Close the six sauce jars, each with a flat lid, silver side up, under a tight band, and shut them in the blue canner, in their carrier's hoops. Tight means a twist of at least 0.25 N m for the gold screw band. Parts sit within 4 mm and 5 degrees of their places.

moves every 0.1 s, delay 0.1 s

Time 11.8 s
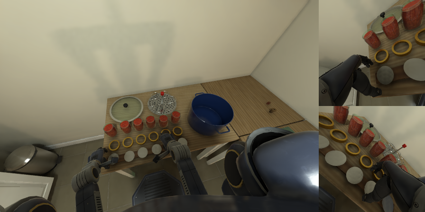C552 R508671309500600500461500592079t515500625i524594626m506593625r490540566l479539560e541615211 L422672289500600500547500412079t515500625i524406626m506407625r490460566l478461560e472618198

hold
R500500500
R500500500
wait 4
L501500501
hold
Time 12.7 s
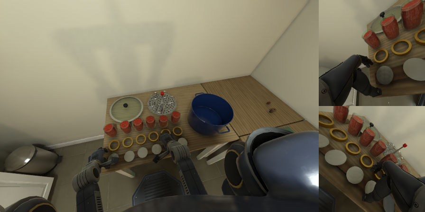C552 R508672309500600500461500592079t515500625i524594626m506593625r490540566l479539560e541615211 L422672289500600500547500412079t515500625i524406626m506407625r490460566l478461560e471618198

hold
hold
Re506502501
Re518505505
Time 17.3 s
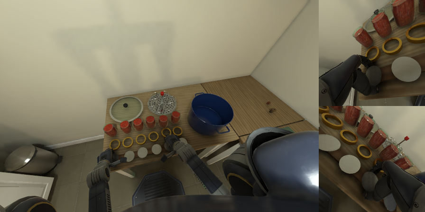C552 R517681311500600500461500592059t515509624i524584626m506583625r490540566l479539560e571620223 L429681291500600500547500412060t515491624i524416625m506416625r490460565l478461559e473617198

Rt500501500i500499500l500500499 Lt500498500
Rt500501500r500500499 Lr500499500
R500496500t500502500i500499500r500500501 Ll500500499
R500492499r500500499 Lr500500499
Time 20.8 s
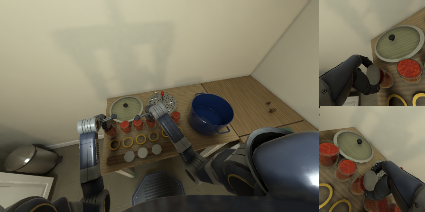C552 R485655351500600500461500592056t515511624i524583625m506582625r490540565l479539558e542632271 L415654334500600500547500412056t515488624i524418626m507418625r490460565l479461558e442633240

R501503495502500489500 L502505500489500508500
R499506496502500485500 L503507501486500510500
R498508498502500485500 L502508501487500511500
R499508499502500491500 L502508500492500507500
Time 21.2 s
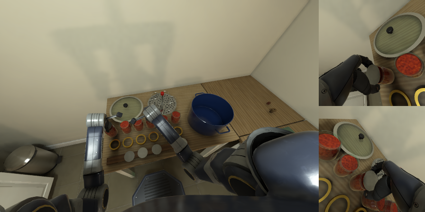C552 R485657350517598503462504592056t515511624i524583625m506582625r490540565l479539558e540631273 L416656334488598485547492412056t515488624i524418626m507418625r490460565l479461558e439632245

R501509498 L502510498496500502500
R502510498 L501511497
R503511498 L501508498t500501500r500500501l500500501
hold
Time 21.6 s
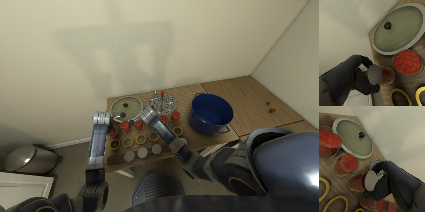C552 R485657351521598506462502592055t515511624i523580624m506582625r490540565l479539558e539631274 L416659335484597480548490413058t515489624i524416626m507417625r490460565l479461558e438632248

L501502499m499501500l500500501
Lt500498500i499500500
Lm500501500r500500499
Ll500500499
R502507498 Lt501500500i501501500m500501500l500500499
R502504499 Lt500501500i501500500m500499500r500500501l500500501
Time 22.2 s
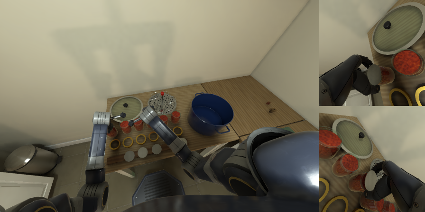C552 R485657351521598507462502592055t515511624i523580624m506582625r490540565l479539558e539631274 L416660335484597480548489413059t514490624i523415626m506416625r490460565l478461559e438632248

R501500499 L501498500t500503500i501498500m500498500r500500501l500500501
R501497499 L501494499501500499500t500504500i500497500m500496500
R501496499 L500490498506500496500t500505500i500496500m500496500
R501496499 L499487496511499492500t501511500i500489500m500488500
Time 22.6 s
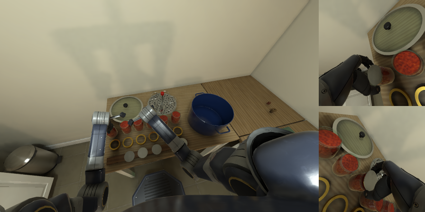C552 R485656351522597504462505592055t515512624i524582625m506582625r490540565l479539558e538631274 L416658334486597481547490412065t514493624i524413626m506413625r490460566l478461560e438632247

R502497499t500499500r500500502l500500501 L499486496512499491500t501514500i499489501m500485500
R502498499 L498487497511499492500l501500500
R502499499r500500501 L499491498508499494500i500495499
L500495499504500497500
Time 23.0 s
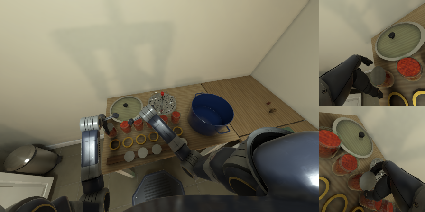C552 R485655351522597504462505592056t515511624i524582625m506582625r490540566l479539559e538631275 L416653334498600497548499412093t515508624i523400626m506398626r490460566l479461560e441633242

L501498500502500499500
hold
L500500499500500500500i500496499
hold
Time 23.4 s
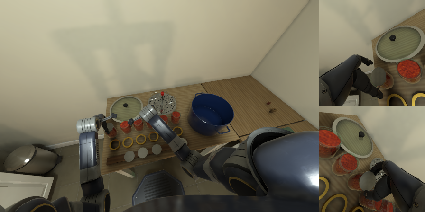C552 R485655351522597504462505592056t515511624i524582625m506582625r490540566l479539559e538631275 L416652334500600500548500412093t515508624i524402627m506398625r490460566l479461560e442633240

hold
L501499499
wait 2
R501499499
L502500499
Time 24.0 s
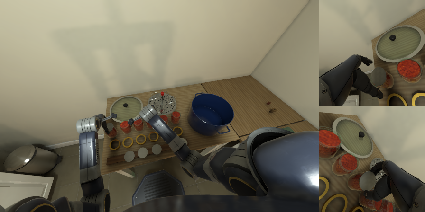C552 R485655351522597504462505592056t515511624i524582625m506582625r490540566l479539559e538631275 L416652334500600500548500412095t515508624i524398626m506398625r490460566l479461560e442633240

R501499499
hold
hold
Rt500496500i500504500m500504500
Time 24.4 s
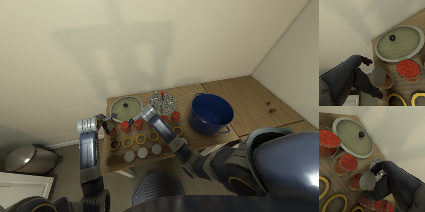C552 R485655351522597504462505592056t515511624i524582625m506582625r490540566l479539559e538631275 L416653334500600500548500412095t515508624i524398626m506398625r490460566l479461560e442633240

Rt500488500i500513500m500513500
Rt500483500i500517500m500517500
Rt500487500
hold
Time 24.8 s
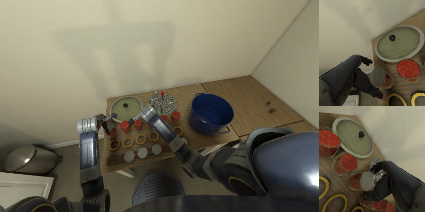C552 R485655351522597504462505592079t515500625i524594626m506594626r490540566l479539559e538631275 L416653334500600500548500412095t515508624i524398626m506398625r490460566l479461560e442633240

hold
hold
hold
R501499499500500501500
R502496500499500506500
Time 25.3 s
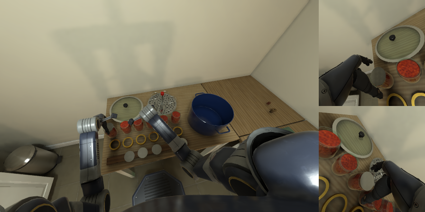C552 R485655351522597504462505592091t515493625i524600625m506600625r490540566l479539559e538631275 L416653334500600500548500412095t515508624i524398626m506398625r490460566l479461560e442633240

R502493500498500512500
R502492501498500513500
R502493501498500512500
R501495500499500509500
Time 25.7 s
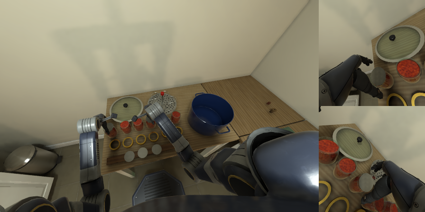C552 R485653351506600501461501592091t515493625i524600625m506600625r490540566l479539559e540631273 L416653334500600500548500412095t515508624i524398626m506398625r490460566l479461560e442633240

R501497500
R500498500500500502500
hold
hold
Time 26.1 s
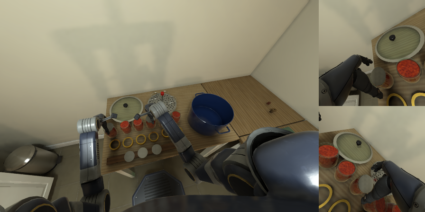C552 R485652351500600500461499592091t515493625i524600625m506600625r490540566l479539559e541632272 L416653334500600500548500412095t515508624i524398626m506398625r490460566l479461560e442633240

L500499500500505500500
L500499500500512500500
L500500500500521500500
L501500499500530500500
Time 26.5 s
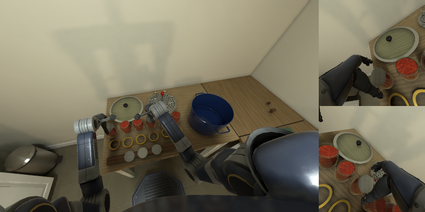C552 R485652351500600500461499592091t515493625i524600625m506600625r490540566l479539559e541632272 L416653334500600500536500407095t515508624i524398626m506398625r490460566l479461560e441633240

L501500499500540500500
L501499500500546500500
L500499501501545500500
L500499500501541499500
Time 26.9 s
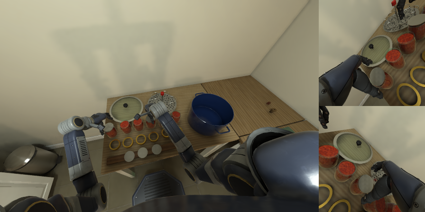C552 R485652351500600500461499592091t515493625i524600625m506600625r490540566l479539559e541632272 L416653334500600500476500403095t515508624i524398626m506398625r490460566l479461560e437632245

L500499499500534499500
L501499499500526500500
L501500499500517500500e485493509
L501500499500510500500
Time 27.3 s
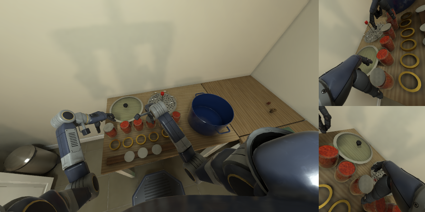C552 R485652351500600500461499592091t515493625i524600625m506600625r490540566l479539559e541632271 L416653334500600500434500425095t515508624i524398626m506398625r490460566l479461560e428629252

L501499499500505500500
R501500499 L501499499500503500500
hold
hold
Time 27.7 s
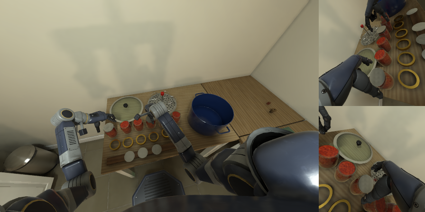C552 R485652351500600500461499592091t515493625i524600625m506600625r490540566l479539559e541632271 L416653334500600500428500430095t515508624i524398626m506398625r490460566l479461560e425627254

hold
L498500495
L496502491
L497506493
L499510496
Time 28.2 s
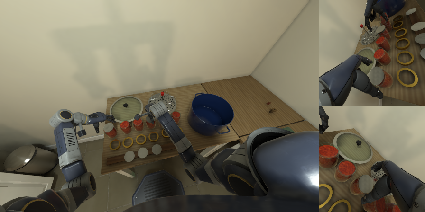C552 R485652351500600500461500592091t515493625i524600625m506600625r490540566l479539559e541632271 L415653333500600500429500430095t515508624i524398626m506398625r490460566l479461560e426628253

L499508498
L500504499
L499501497
L497500495
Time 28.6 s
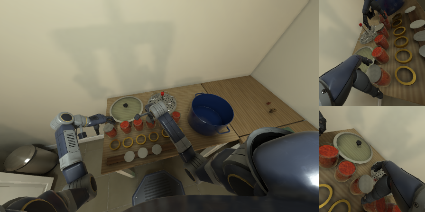C552 R485652351500600500461500592091t515493625i524600625m506600625r490540566l479539559e541632271 L414657332500600500429500430095t515508624i524398626m506398625r490460566l479461560e427628251

L496500495
L497500496
L498499497
hold
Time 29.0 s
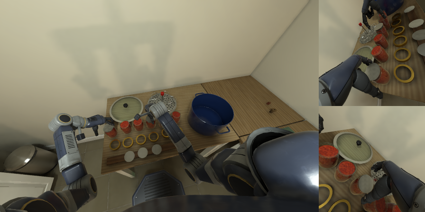C552 R485652351500600500461499592091t515493625i524600625m506600625r490540566l479539559e541632271 L413657330500600500429501430096t515508624i524397625m506396625r490460566l479461560e427629251

L500498498m500502500
L501496499i500502500m500503500
L502492501
L503489502i500500499m500501500
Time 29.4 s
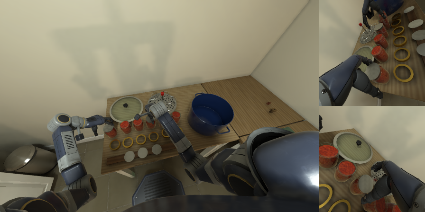C552 R485652351500600500461499592091t515493625i524600625m506600625r490540566l479539559e541632271 L413656330500600500429500430095t515508624i524398626m506398625r490460566l479461560e426628251

L504490502i500499500m500499500
L503492501i500499500
L502494500
hold
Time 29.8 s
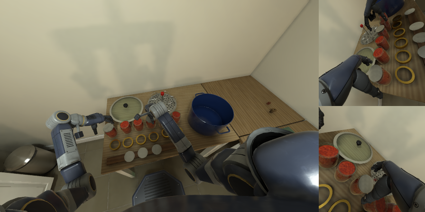C552 R485652351500600500461499592091t515493625i524600625m506600625r490540566l479539559e541632271 L413653331500600500429500430095t515508624i524398625m506398625r490460566l479461560e425628252

L501498499
L501499499
hold
hold
R506500496500501500500t500504500i500495500m500495500 L505500496500498500500t500495500i500506500m500505500
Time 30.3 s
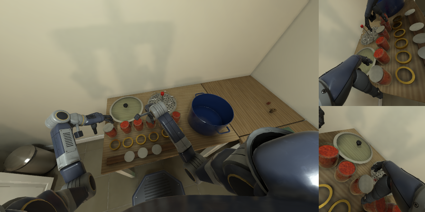C552 R485652351500600500461499592091t515493625i524600625m506600625r490540566l479539559e541632271 L414652331500600500429500430095t515508624i524398625m506398625r490460566l479461560e425628253

R513500493 L511500492500495500500
R523500488500502500500t500504500i500495500m500495500 L518501487500492501500t500496500m500505500
R532501483500502500500t499500500i500499500m500499500 L524502482500490501500t500498500m500501500
R544502477500503500500t500501500i500499500m500499500r500500499 L531503478500486500500i500501500m500501500r500500499l500500499
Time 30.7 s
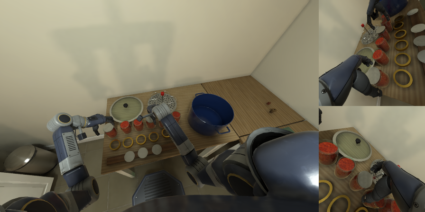C552 R491652348500600500463499593082t515498625i524595625m506595625r490540566l479539559e545632267 L418652328500600500434500425085t515503625i524404625m506403625r490460566l479461560e430630248

R552501473500503500500t500502500m500499500r500501500 L537504475500483500500t500498500i500502500m500503500r499500500l500500501
R555500471500503500500t500501500 L543505471500481500500t500499500i500501500m500501500r500500499l500500499
R555499470499504500500i500499500r500500499l500500499 L546505470500480500500t500499500i500501500m500502500r500500501l500500501
R556499470499504500500t500501500i499500500r500499500l500500501 L545506470500480500500i500501500r500500499l500500499
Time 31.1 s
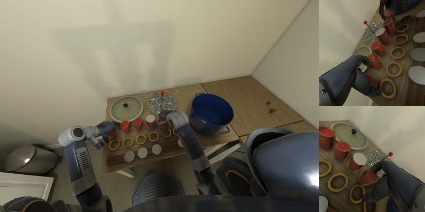C552 R511653338499600501467499594080t515499625i524594625m506594625r490541566l479539559e554632249 L433654317500600500454500411081t515501625i524406625m506405625r490460566l479461560e448633232

R555500470500504499500t500501500i500499500l501500500e514485452 L543508470500480500500t500501500r500500501l500500501
R553506471500504499500r500500499e512481453 L539511472500481500500t500499500
R549512474500504500500i501500500r500501500 L534514475500482500500e536470454
R539523480500503500500i500501500r500500501 L528518480500484500500t500499500e528471464
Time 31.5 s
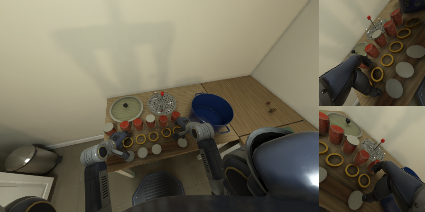C552 R535653325500600501473499596079t515500625i524593625m506594625r490540566l479539559e559625228 L452658305500600500483500401080t515501625i524406625m506406625r490460566l478461560e466625208

R526532486499503499500 L521522485500487500500e518477474
R513533492 L512523491500492500500
R504529497500501500500 L505521496500495500500
R501521499 L501515498
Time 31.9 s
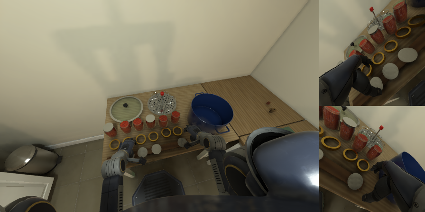C552 R548665318500600500477500597079t515500625i524594625m506594625r490540566l479539559e560618217 L461667298500600500503500400079t515500625i524406625m506406625r490460567l478461560e475615197

R500512500 L500510499
R500506500 L499505500
L499502500
R500501500
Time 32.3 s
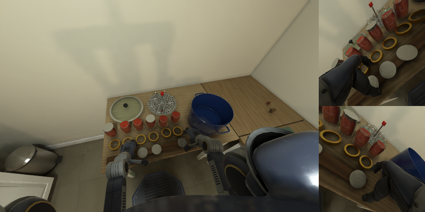C552 R548672318500600500477500597079t515500625i524594625m506594625r490540566l479539559e561618216 L462672298500600500505500400079t515500625i524406625m506406625r490460567l478461560e476615196

hold
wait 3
R499499500
L498501500
hold
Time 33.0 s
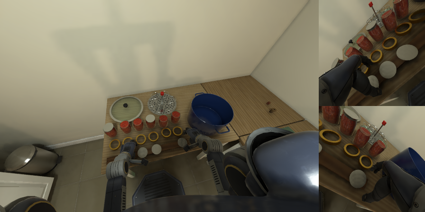C552 R548672318500600500477500597079t515500625i524594625m506594625r490540566l479539559e561618216 L462672298500600500505500400079t515500625i524406625m506406625r490460567l478461560e476615196

hold
hold
Le495501499
Le484505496
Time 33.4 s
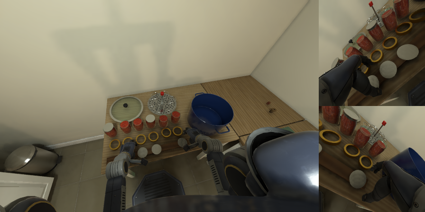C552 R548672318500600500477500597079t515500625i524594625m506594625r490540566l479539559e561618216 L461672298500600500505500400079t515500625i524406625m506406625r490460567l478461560e475615196

Le475508495
Le473508496
Le473507497
Le474506498
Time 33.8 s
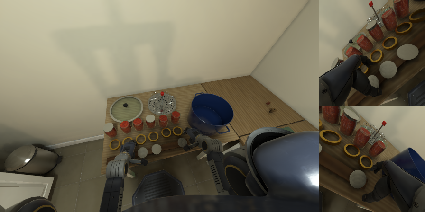C552 R548672318500600500477500597079t515500625i524594625m506594625r490540566l479539559e561618216 L461672298500600500505500400079t515500625i524406625m506406625r490460567l478461560e466618195

Le474506500
Le475505501
Le475505502
Le476504502
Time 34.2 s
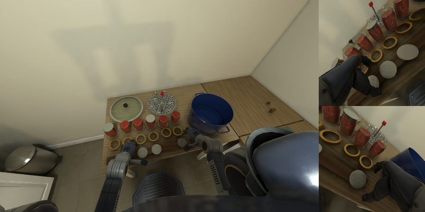C552 R548672318500600500477500597079t515500625i524594625m506594625r490540566l479539559e561618216 L461672298500600500505500400079t515500625i524406625m506406625r490460567l478461560e455620194

Le481503502
hold
hold
hold
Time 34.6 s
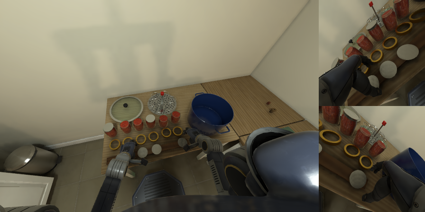C552 R549672318500600500477500597079t515500625i524594625m506594625r490540566l479539559e561618216 L462672298500600500505500400079t515500625i524406625m506406625r490460567l478461560e447621195

R500506500 L500506499t500502500i500498500m500498500
R500512500 L499512498
R500515500 L499516498i500498500
R500516500 L499518499
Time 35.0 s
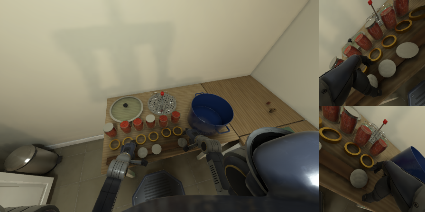C552 R549676318500600500477500597079t515500625i524594625m506594625r490540566l479539559e561618216 L461675298500600500505500400082t515502625i524405625m506404625r490460567l478461560e447621195

R500513499 L499514499
R499508499 L499508499
R493504497 L493504497
R487502496 L487502496
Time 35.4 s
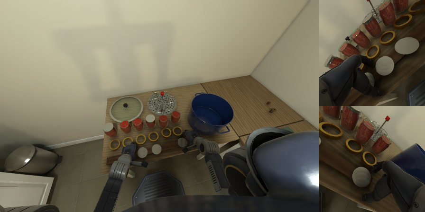C552 R548681318500600500477500597079t515500625i524594625m506594625r490540566l479539559e561619217 L461681297500600500505500400083t515502625i524404625m506404625r490460567l478461560e447621195

R486500496 L485500496
R486499497 L486499497
R488499497 L488499497
R492499498 L491499498
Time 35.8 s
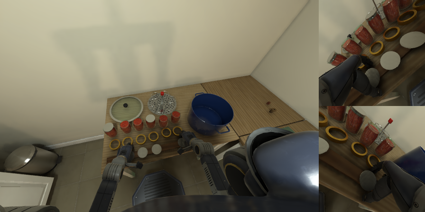C552 R542681317500600500477500597079t515500625i524594625m506594625r490540566l479539559e559618216 L454681296500600500505500400083t515502625i524404625m506404625r490460567l478461560e447620193

R496499499 L495500499
hold
R499500500
hold
hold
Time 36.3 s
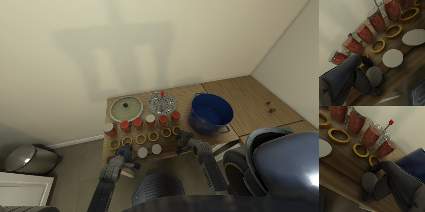C552 R540681317500600500477500597079t515500625i524594625m506594625r490540566l479539559e559618216 L452681296500600500505500400083t515502625i524404625m506404625r490460567l478461560e446620193

Rt500503500i500496500m500496500 Lt500497500i500505500m500504500
Rt500510500i500495500m500490500 Lt500489500i500512500m500512500
Ri500495500m500495500 Lt500489500
Rt500503500i500495500m500495500 Lt500499500i500501500m501500500r500500499l500500499
Rt500502500i500495500m500497500 Lt499500500i500501500m501500500r500500498
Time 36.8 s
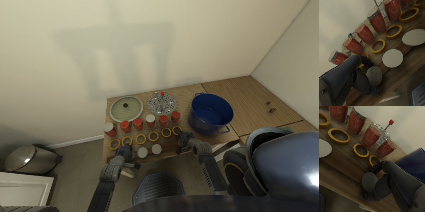C552 R540681317500600500477500597065t515507625i524589625m506587625r490540566l479539559e559618216 L453681296500600500505500400064t515493625i524414625m506414625r490460567l478461560e446620193

Rt500499500i500499500m500498500r500500499 Lt500501500m500501500r500500499
Rt500501500i500498500m500499500 Lt500499500
Rt500499500m500499500 Ll501500499
Rl500500499 Lr500500499
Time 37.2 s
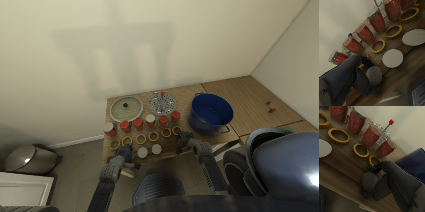C552 R540681317500600500477500597061t515508625i523585625m506584625r490540566l479539559e559618216 L453681296500600500505500400064t515494625i524415625m506414625r490460565l478461559e446620193

Rl499500500
hold
Rt500501500r500501499
Rl501500499
hold
Rt500502500r500500501l500500501
Rt500500499i500499500l500500501
hold
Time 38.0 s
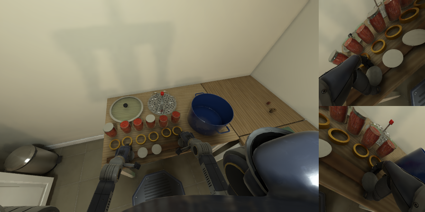C552 R540681317500600500477500597060t515509625i523584625m506584625r490540565l479539559e559618216 L453681296500600500505500400064t515494625i524415625m506415625r490460565l479461558e446620193

Rt500500499r500500499l500500499
Rt500501500
hold
hold
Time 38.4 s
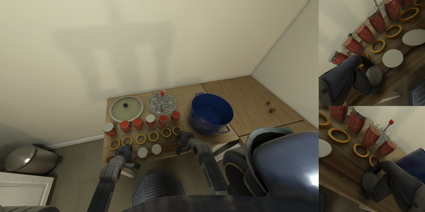C552 R540681317500600500477500597060t515509624i523584625m506584625r491540565l478539559e559618216 L453681296500600500505500400064t515494625i524415625m506415625r490460565l479461558e446620193

hold
hold
hold
hold
hold
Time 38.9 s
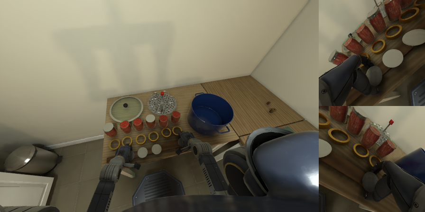C552 R540681317500600500477500597060t515509624i523584625m506584625r491540564l478539558e559618216 L453681296500600500505500400064t515494625i524415625m506415625r490460565l479461558e446620193

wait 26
R500499500 L500499499
R500496500 L500496499
R500492499 L500492499
R501486499 L501486500
R500479500 L501480501
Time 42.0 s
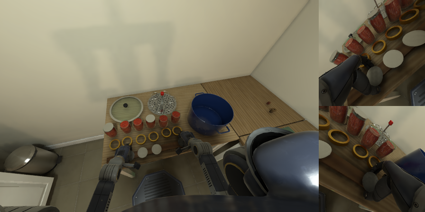C552 R540679316500600500477500597059t515509624i523584625m506584625r491540564l478539558e559618215 L452679295500600500505500400064t515494625i524415625m506415625r490460565l479461558e446619192

R496472503 L499474504500498500500
R492468508 L497469510500497500500
R484467518 L494467521500496500500
R476469526 L492468532499496500500
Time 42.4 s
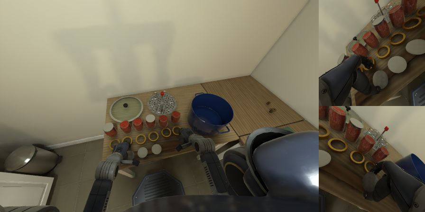C552 R538667318500600500477500597059t515509624i523584625m506584625r491540564l478539558e558619217 L452668298500600500508500400064t515494625i524415625m506415625r490460565l479461558e447621194

R471474533 L489473542499496500500
R468479537 L487478548500495500500
R466484539 L487483549500495500500
R466486538 L488487547500495500500
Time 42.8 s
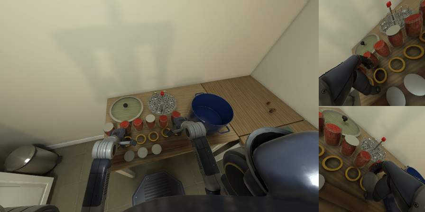C552 R525655334500600500478500597059t515509624i523584625m506584625r491540564l478539558e553631243 L447655318500600500515500401064t515494625i524415625m506415625r490460565l479461558e447632223

R469488535 L489489543500495500500
R472491530 L490490537501496500500
R478497523 L493496529
R484503516 L495502521501499501500
